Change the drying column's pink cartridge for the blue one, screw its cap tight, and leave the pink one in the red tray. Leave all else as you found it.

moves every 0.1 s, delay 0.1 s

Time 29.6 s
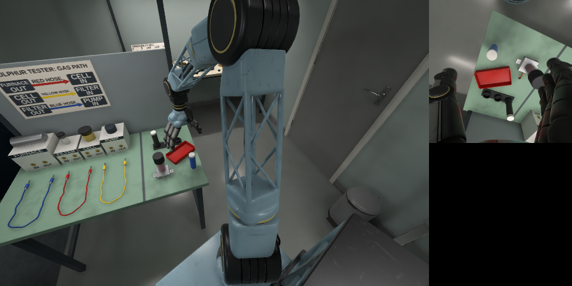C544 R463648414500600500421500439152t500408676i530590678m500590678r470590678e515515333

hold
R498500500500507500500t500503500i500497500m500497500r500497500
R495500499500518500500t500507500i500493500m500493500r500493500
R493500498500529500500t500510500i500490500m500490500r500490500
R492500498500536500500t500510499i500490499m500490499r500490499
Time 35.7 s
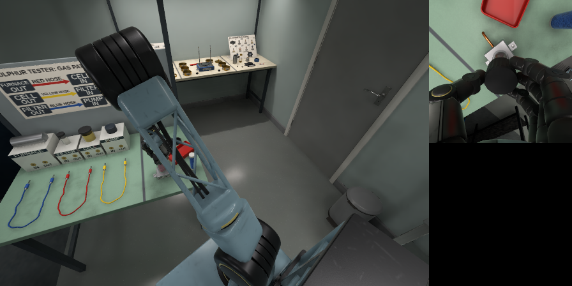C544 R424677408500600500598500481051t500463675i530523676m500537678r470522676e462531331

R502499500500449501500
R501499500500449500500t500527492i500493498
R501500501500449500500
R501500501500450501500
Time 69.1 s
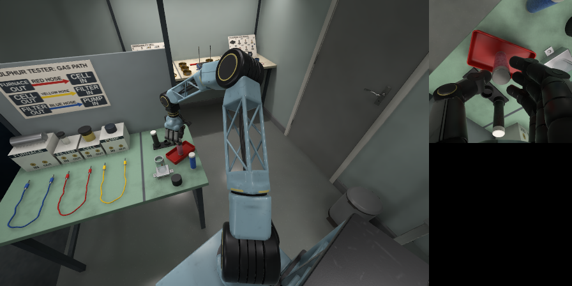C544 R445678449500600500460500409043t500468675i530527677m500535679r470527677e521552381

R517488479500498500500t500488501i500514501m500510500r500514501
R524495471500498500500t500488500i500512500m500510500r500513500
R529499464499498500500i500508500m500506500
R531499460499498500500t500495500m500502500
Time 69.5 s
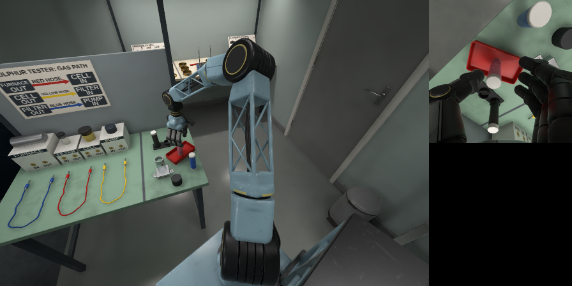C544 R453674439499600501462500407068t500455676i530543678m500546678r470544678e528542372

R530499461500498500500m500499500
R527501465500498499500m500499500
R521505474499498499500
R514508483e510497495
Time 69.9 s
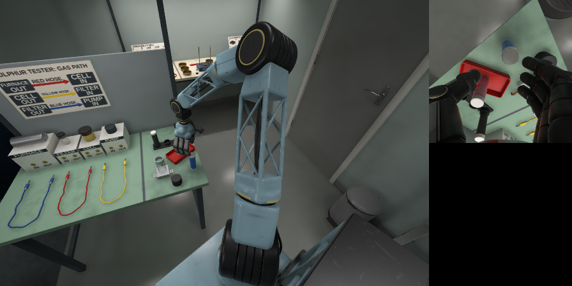C544 R465675423500600501465501406072t500452676i530546678m500547678r470547678e534533362

R508506491
hold
R499500500
hold
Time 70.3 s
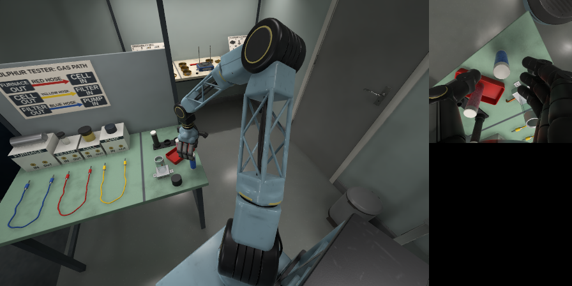C544 R468677419500600500465500406072t500452676i530546678m500547678r470547678e536533362

hold
hold
R500509500t500504500i500497500m500496500r500497500
R500517500t500507500i500493500m500493500r500493500
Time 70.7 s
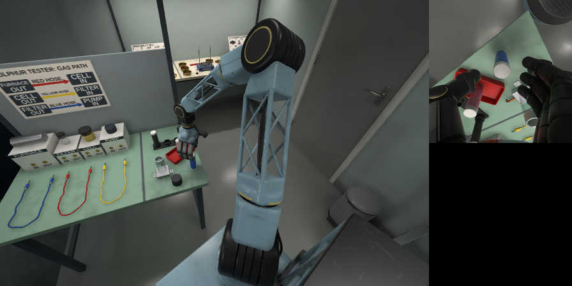C544 R468677420500600500465500406072t500452676i530546678m500547678r470546678e535534363

R500517500t500510500i500490500m500490500r500490500
R501510500t500511500i500489500m500489500r500489500
R501504499t500512500i500488500m500489500r500488500
R500502500t500512500i500488500m500489500r500489500
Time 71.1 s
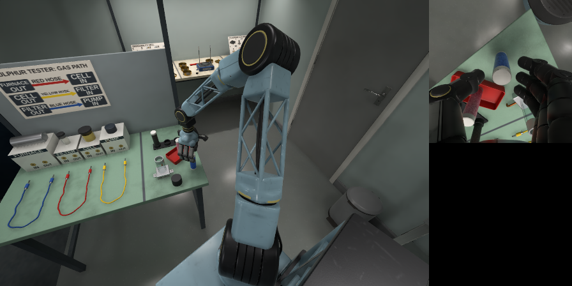C544 R468683420500600500465500406050t500462676i530535678m500536678r470536678e535536365

Rt500512500i500488500m500488500r500489500
Rt500501500i500499500m500499500r500500501
Rt500504499i500499499m500498499r500499500
Rt500507497i500499499m500496498r500499499
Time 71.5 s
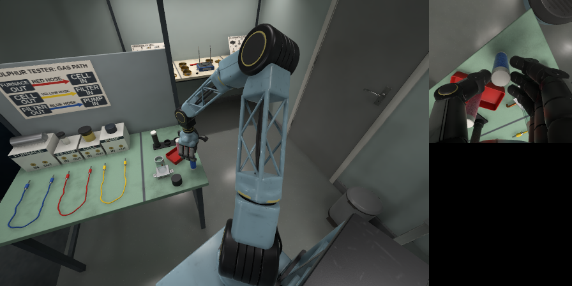C544 R468683420500600500465500406034t500471676i530525678m500528679r470527678e534536365

Rt500510497i500496499m500494499r500496499
R500498500m500494498
R501491500i500497499m500492498r500497499
R501482500i500497499m500490497r500497499
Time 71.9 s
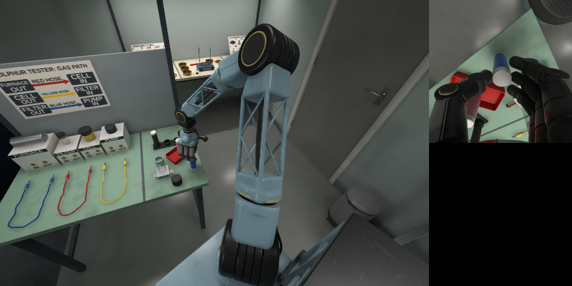C544 R468683420500600500465500406031t500475675i530522677m500529679r470524677e535536364

R500469500
R498460499
R491458497i500499500r500499500
R482461495
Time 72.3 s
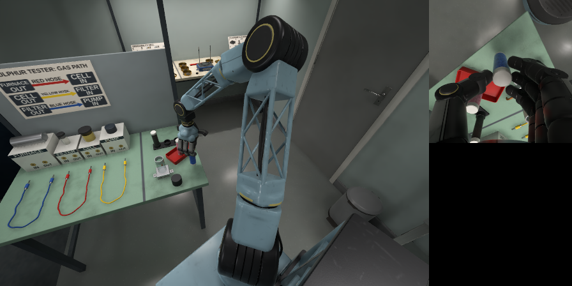C544 R468669419500600501465501406031t500475675i530520676m500529678r470522676e536529356

R469468493
R460475490
R454478489
R452478489
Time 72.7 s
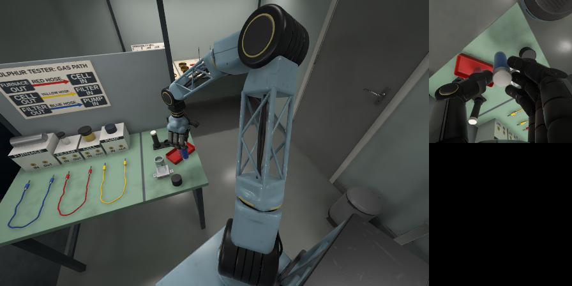C544 R454656416500600500465500406031t500475675i530520676m500529678r470521676e529526353

R453476487e480501502
R454476487
R458480489
R463486491
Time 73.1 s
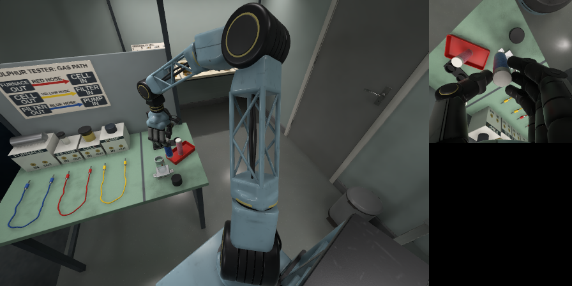C544 R434646411500600500465500406031t500475675i530520676m500529678r470521676e519526354

R473497494
R484506496
R493507499
hold
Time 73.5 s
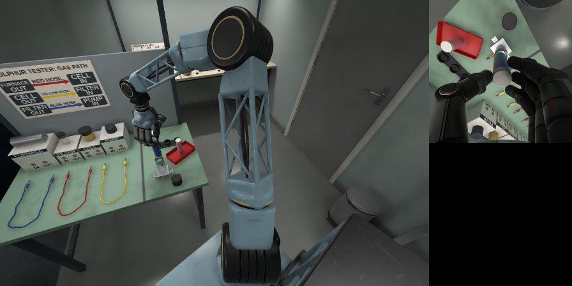C544 R424646408501600500465500406031t500475675i530520676m500529678r470521676e514528356

hold
hold
hold
R500504499
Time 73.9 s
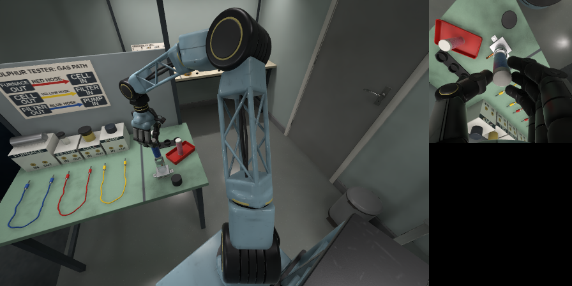C544 R424646408500600500465500406031t500475675i530520676m500529678r470521676e515528356

R500507498
R499510499
R499511500
R500514501
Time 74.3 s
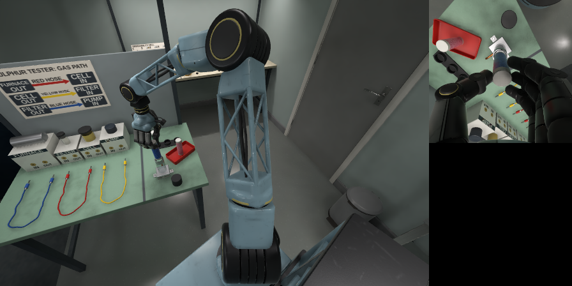C544 R423649408500600500465500406031t500475675i530520676m500529678r470521676e514529358

R501518501
R501525501
R501532501
R501536501
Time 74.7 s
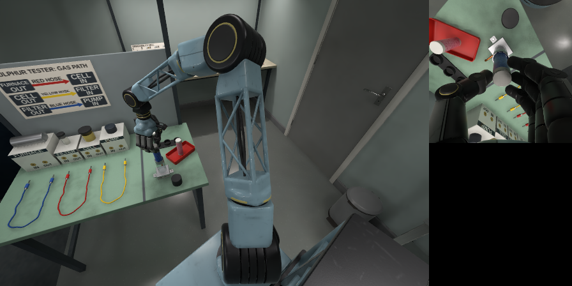C544 R424659409500600500465500406031t500475675i530520676m500529678r470521676e512533362

R501535501m500489497
R501529501
R501522501
R500515501
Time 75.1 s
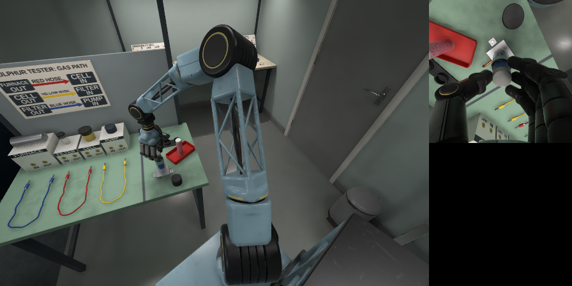C544 R424673409500600500465500406031t500474675i530520676m500529678r470521676e509538367

R499509501
R500504500
hold
hold
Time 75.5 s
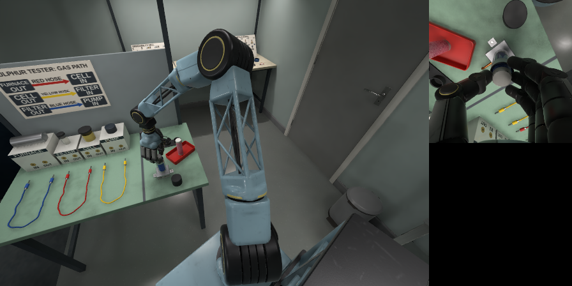C544 R424676409500600500465500406031t500474675i530520676m500528678r470521676e508539368

hold
R500501500500501500500t500503499m500494499
R500501500500502500500t500501500m500499500
R500501500500503500500t500499500i500501500m500501500r500501500
R499501499500503500500
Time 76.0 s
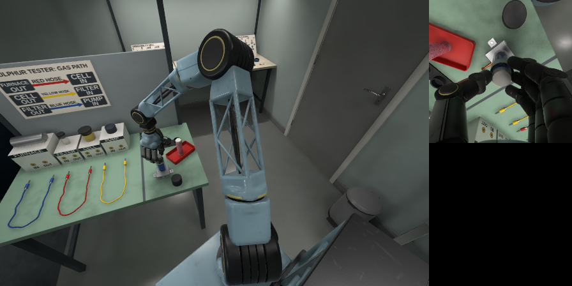C544 R424676409500600500463500407032t500474675i530520676m500529678r470521676e508539368

R500501499500503500500t500499500i500502500m500501500r500502500
R500499500t500499500i500502500m500501500r500502500
R500490500501501500500t500495500i500506500m500505500r500506500e504497497
R501482499t500490500i500512501m500509500r500510501e507492493
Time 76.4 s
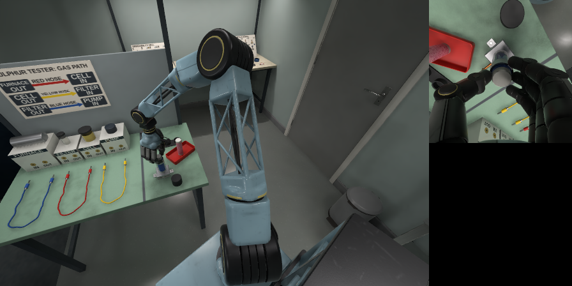C544 R424676409500600500460500408035t500472675i530522676m500531678r470523677e509538367

R508478495t500488500i500515501m500510499r500513501
R515481491t500487500i500515501m500511500r500514501
R526490483499499500500t500488500i500514501m500511500r500514501
R534499477499498500500t500488500i500513500m500511500r500513500
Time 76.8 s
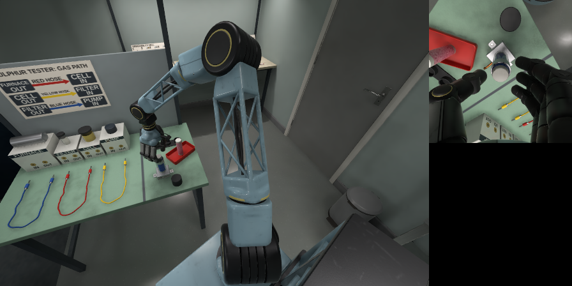C544 R428668406500600501460500408060t500459676i530538678m500543678r470538678e514532361

R538508474t500488500i500512500m500511500r500512500
R536516475500498500500t500488500i500511500m500510500r500511500
R529529480m500506500
R521539486499498500500m500502500
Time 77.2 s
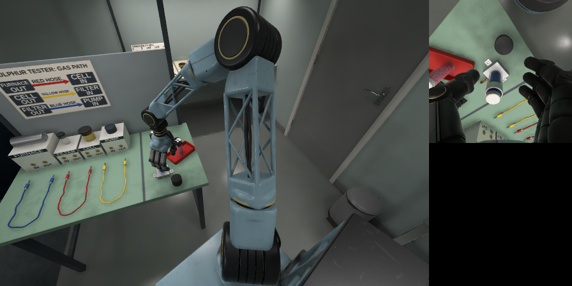C544 R444673396500600501463501407086t500446676i530553678m500556678r470553678e520527355

R512546493499498499500i500502500m500499500r500502500
R505545498500498499500m500499500
R500537499500499500500
R499526500
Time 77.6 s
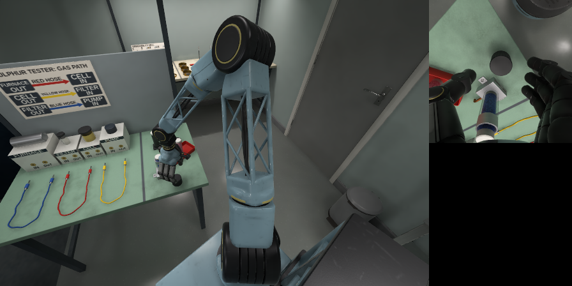C544 R448692393500600500465500406090t500443676i530555678m500556678r470555678e516534364

R500513500
hold
R500500500
hold
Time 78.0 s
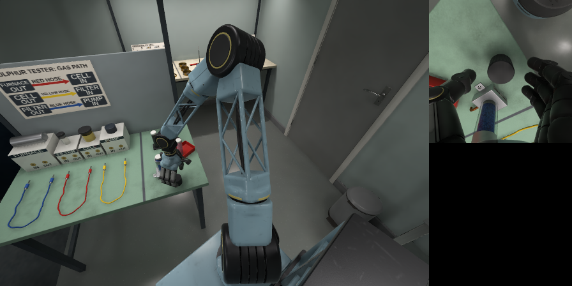C544 R448697393500600500465500406090t500443676i530555678m500556678r470555678e514536366

R500502501t500502500i500498500m500498500r500498500
R499512500t500506500i500494500m500495500r500495500
R498522501t500509500i500491500m500492500r500491500e491514514
R497523501t500511500i500489500m500490500r500489500e490515514
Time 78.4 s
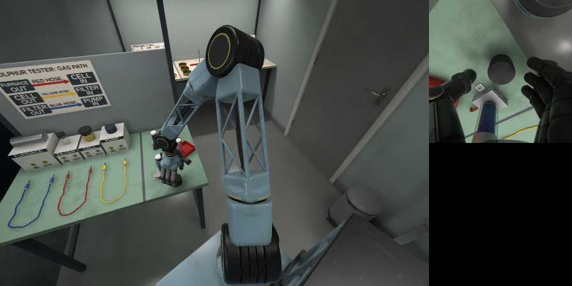C544 R448700393500600500465500406084t500446676i530552678m500553678r470552678e512539369

R498516500t500512500i500489500m500489500r500489500
R500508499t500512500i500489500m500488500r500489500
Rt500512500i500489500m500488500r500489500
Rt500503500i500499500m500498500r500499500
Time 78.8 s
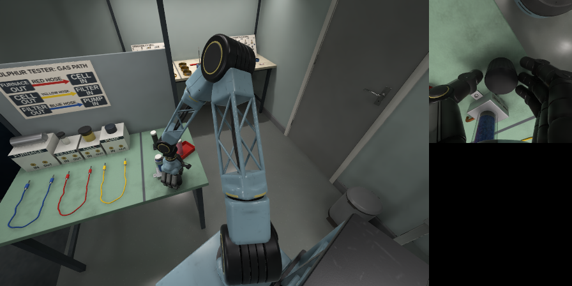C544 R447706393500600500465500406058t500459676i530539678m500540678r470539678e510542371

Rt500504499i500499499m500498499r500499499
R500500500t500508498i500497499m500495499r500497499
Rt500514497i500493499m500491498r500493499
Rt500512497
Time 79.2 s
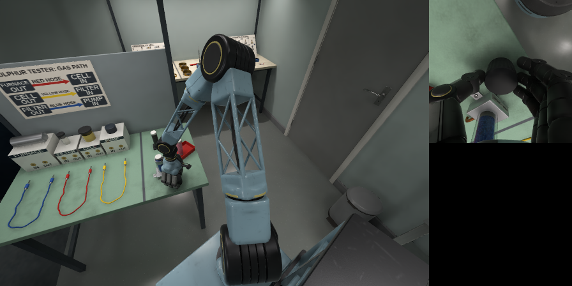C544 R447706393500600500465500406053t500463675i530535677m500539678r470535677e510542371

Rt500513497i500494499m500488498r500494499
Ri500495500m500485498r500495500
R500499500t500511498m500484498r500496500
R500497500t500512498m500482497r500497500
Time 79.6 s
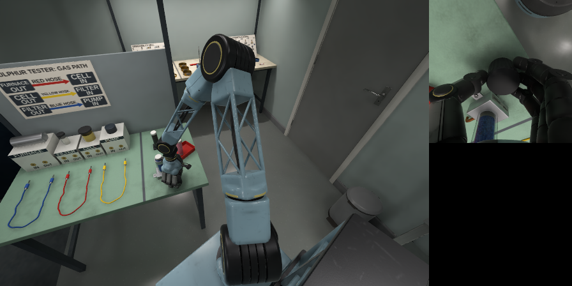C544 R447706393500600500465500406052t500466675i530528677m500541678r470528677e510542371

R500493500i500497499r500497499
R500488500
R500483500500499500500
R500479500500496500500
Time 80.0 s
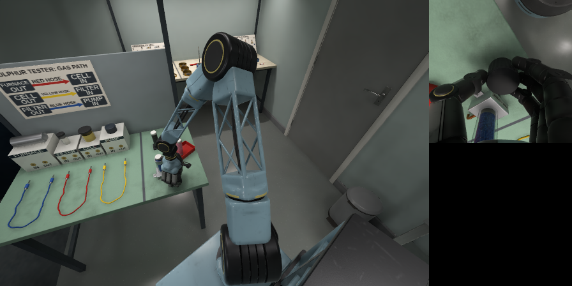C544 R447702393500600500465500406051t500465676i530527677m500540679r470527677e512539369

R501476501500492500500
R501472501500487500500
R500470502500484500500
R501469501500483500500
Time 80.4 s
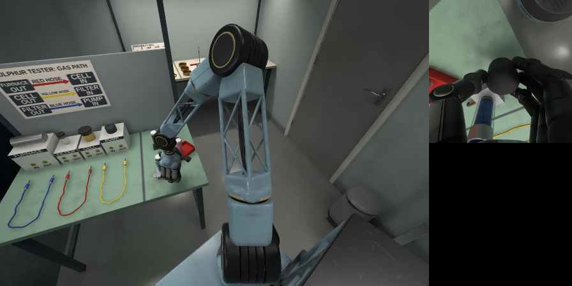C544 R447691394500600500480500402051t500465676i530527677m500540679r470527677e519534364

R501469500499482500500
R501470499499482500500
R499470500500483500500
R497471502500483500500
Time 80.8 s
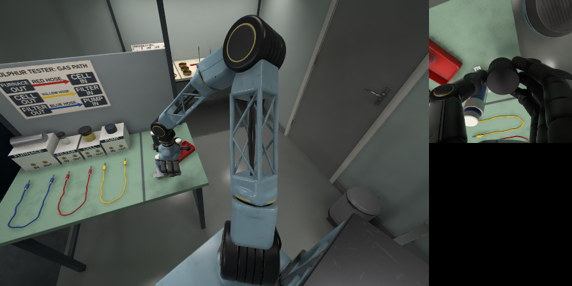C544 R447678393499600500506500400051t500465676i530527677m500540679r470527677e527530359

R495474503500482500500
R492479505499482500500e511504503
R489484507499482499500e507508509
R484489510500483499500e502511514
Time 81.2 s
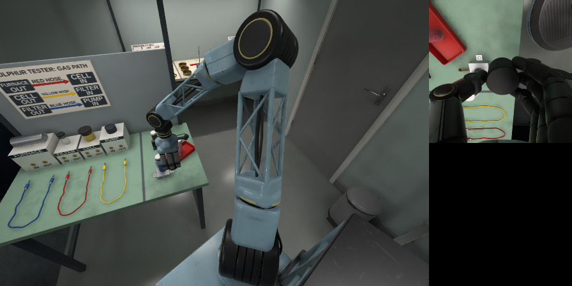C544 R445667395500600500532500405051t500465676i530527677m500540679r470527677e531531359

R481493512500483500500e497513517
R477496515500482500500e494517520
R476499517500482500500
R475501516500483500500
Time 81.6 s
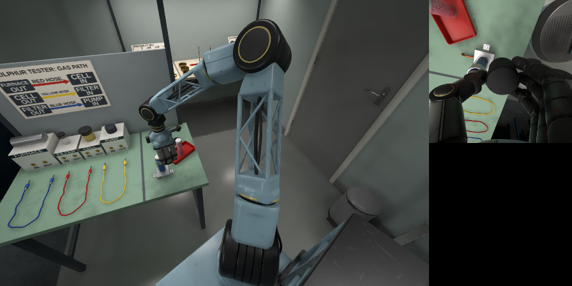C544 R436664401500600500556500417051t500465676i530527677m500540679r470527677e529538368

R477500515500483501500
R480499512501484501500
R484499511501487500500
R487500507501492500500
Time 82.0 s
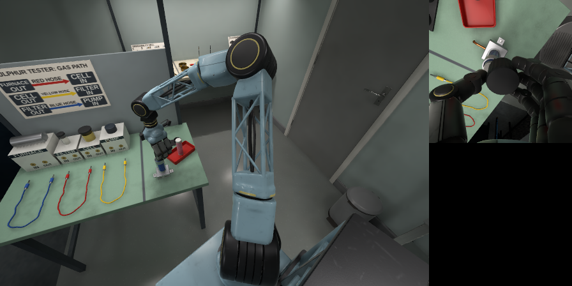C544 R427664407500600500575500434051t500465676i530527677m500540679r470527677e525545375

R491501506
R495500503500499500500
hold
hold
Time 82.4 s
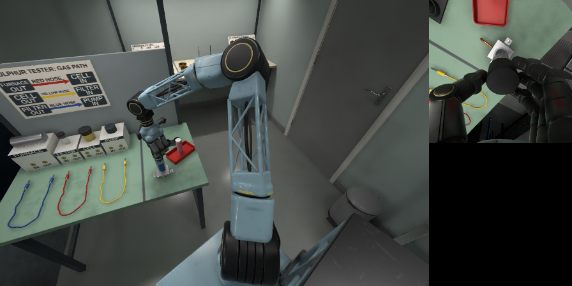C544 R424665409500600499578499438051t500465676i530527677m500540679r470527677e523547376

hold
R500508500
R499517500
R499519499499500499500
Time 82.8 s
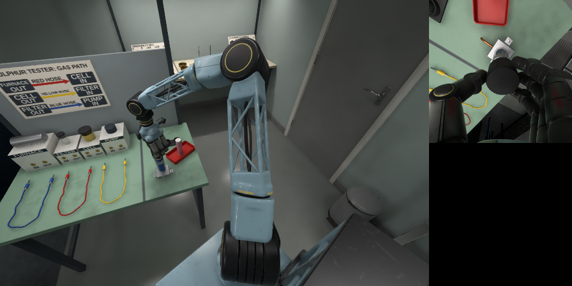C544 R424667409500600500578500438051t500465676i530527677m500540679r470527677e522548378

R500515498
R500511499500500500500
R500509500
R500508500
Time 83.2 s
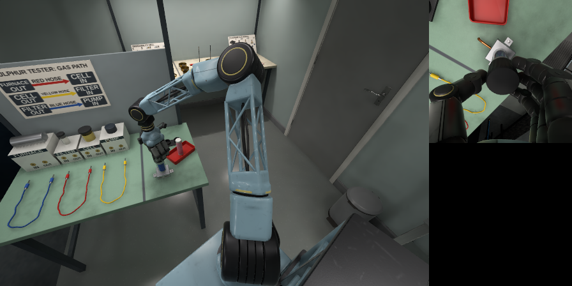C544 R423673409501600499578499438051t500465676i530527677m500540679r470527677e521550380

R500508500500501500500
R500504500500504500500
R501502499500507500500
R501502500500512500500
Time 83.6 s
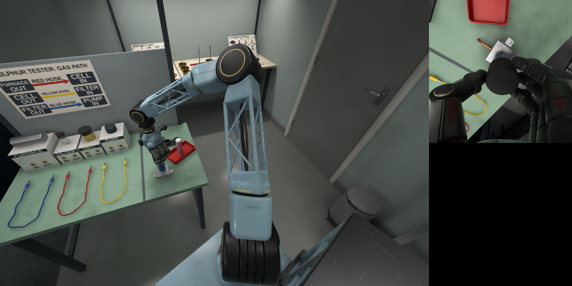C544 R423675409501600499576499435051t500465676i530526676m500540678r470527676e520551380

R501502500500518500500e496496497
R500502499500527500500e493492494
R501502499500536500500e490488490
R500502499500542500500
